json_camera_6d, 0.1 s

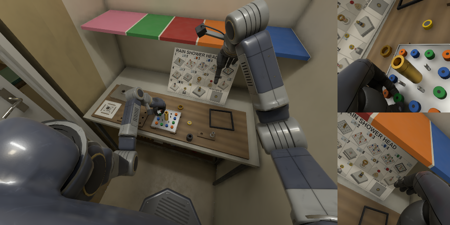R 202 -162 522, 0 61 79, 39 -73 56, 96, tips 15 -12 123, 21 106 124, 4 106 125, -13 107 122, -28 104 102. L -54 7 808, 0 60 80, -86 40 -30, 4, tips 15 -33 124, 16 -59 125, 7 -45 63, -10 -43 57, -22 -42 51. Camera 689, 0 -61 -79
{"right": {"position": [0.202, -0.162, 0.522], "rotation": [-0.922, -0.306, 0.236, 0.387, -0.732, 0.561], "gripper": 0.096, "thumb": [0.015, -0.012, 0.123], "index": [0.021, 0.106, 0.124], "middle": [0.004, 0.106, 0.125], "ring": [-0.013, 0.107, 0.122], "little": [-0.028, 0.104, 0.102]}, "left": {"position": [-0.054, 0.007, 0.808], "rotation": [0.504, 0.688, -0.522, -0.864, 0.402, -0.303], "gripper": 0.004, "thumb": [0.015, -0.033, 0.124], "index": [0.016, -0.059, 0.125], "middle": [0.007, -0.045, 0.063], "ring": [-0.010, -0.043, 0.057], "little": [-0.022, -0.042, 0.051]}}

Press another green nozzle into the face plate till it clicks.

{"right": {"position": [0.202, -0.162, 0.523], "rotation": [-0.922, -0.306, 0.236, 0.387, -0.732, 0.561], "gripper": 0.096, "thumb": [0.015, -0.012, 0.123], "index": [0.021, 0.106, 0.124], "middle": [0.004, 0.106, 0.125], "ring": [-0.013, 0.107, 0.122], "little": [-0.028, 0.104, 0.102]}, "left": {"position": [-0.055, 0.011, 0.811], "rotation": [0.503, 0.687, -0.525, -0.864, 0.399, -0.306], "gripper": 0.000, "thumb": [0.017, -0.052, 0.118], "index": [0.019, -0.040, 0.118], "middle": [0.007, -0.045, 0.063], "ring": [-0.011, -0.043, 0.056], "little": [-0.021, -0.042, 0.052]}}
